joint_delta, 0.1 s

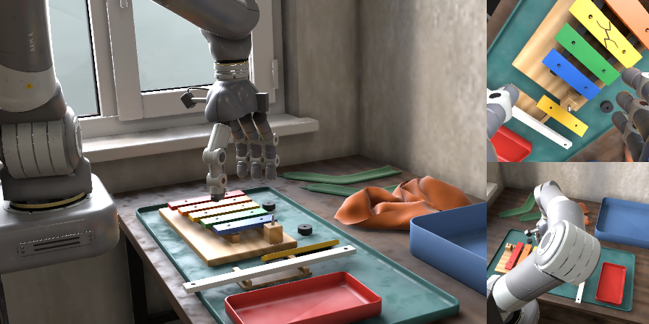R joints 104 37 109 134 -61 78 -34, 380 -73 895, 0 -1 -100, 76 65 -1, 117, tips 0 -71 176, 30 70 178, 0 69 179, -30 70 178. Torso joints 604. Camera 22 -1067 1197, 34 91 -25, 93 -36 -5

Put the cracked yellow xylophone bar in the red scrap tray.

R486479513506533479609515t500489500i500510500m500510500r500510500
